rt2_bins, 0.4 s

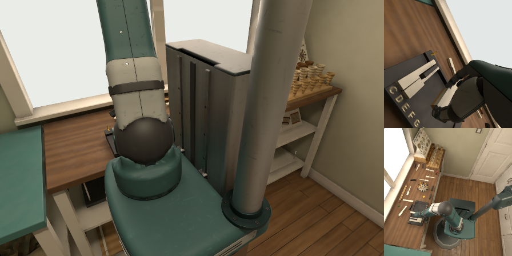R -30 -416 117, -28 -3 -96, 15 -99 -1, 31, tips 16 15 124, 15 77 125, 6 45 63. Base. Camera 166 356 574, -43 -72 -54, -86 52 0

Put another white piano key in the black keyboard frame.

0 128 128 106 128 128 128 213 128 128 128 128 128 128 128 128 128 128 128 128
